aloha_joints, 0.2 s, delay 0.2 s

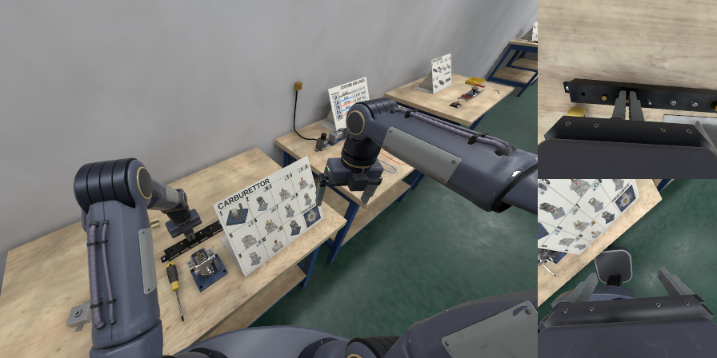R joints -2 6 14 95 -21 85 19, 391 -214 369, 0 0 -100, 0 -100 0, 110. L joints -6 52 -26 91 0 37 24, 510 278 39, 0 0 -100, 55 -84 0, 6. Torso joints 593. Base. Camera 56 -5 772, 72 -4 -69, -6 -100 0
[-0.112, 0.900, -0.449, 1.585, 0.001, 0.646, 0.413, 0.05, -0.030, 0.104, 0.251, 1.666, -0.363, 1.482, 0.335, 1.00, 0.593, 0.000, 0.000, 0.000]

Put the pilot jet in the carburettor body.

[-0.125, 0.874, -0.455, 1.589, -0.003, 0.669, 0.416, 0.00, -0.030, 0.104, 0.251, 1.666, -0.363, 1.482, 0.335, 1.00, 0.593, 0.000, 0.000, 0.000]
